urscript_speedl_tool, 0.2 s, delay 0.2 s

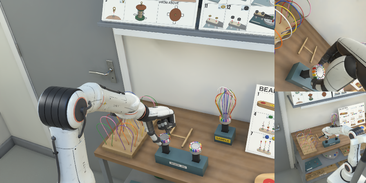R -24 983 1038, 23 96 -15, 56 0 83, 27, tips 21 33 177, 22 99 178, 9 64 89, -15 61 79, -31 60 72. Base. Camera 1098, -8 57 81, 99 14 0

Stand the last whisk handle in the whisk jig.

speedl(in_tool([0.001, -0.001, 0.011, 0.00, 0.00, 0.00]), a=5)
rq_move(232)
set_thumb([0.000, 0.000, 0.000])
set_index([0.000, 0.000, 0.000])
set_middle([0.000, 0.000, 0.000])
set_ring([0.000, 0.000, 0.000])
set_little([0.000, 0.000, 0.000])
set_base([0.000, 0.000, 0.00])
